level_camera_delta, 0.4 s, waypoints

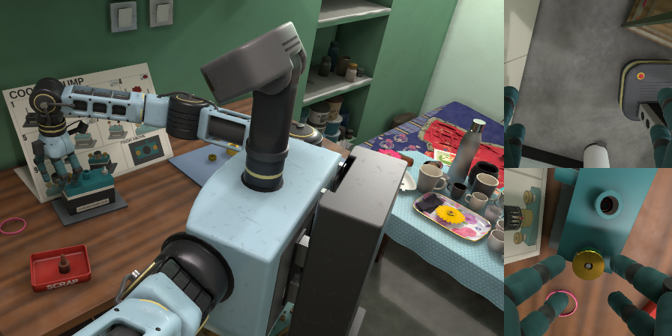R -397 696 941, 0 100 1, 82 1 -57, 36, tips 19 -26 131, 19 26 131, -19 26 131, -19 -26 131. L -400 590 313, 0 100 0, 44 0 90, 112, tips 19 66 131, 19 -66 131, -19 -66 131, -19 66 131. Base. Camera 811, 6 55 84, 99 -11 0

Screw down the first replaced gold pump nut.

R515500496500404499499t500500500i500501500m500500500r500500500 L500500500 B500500500
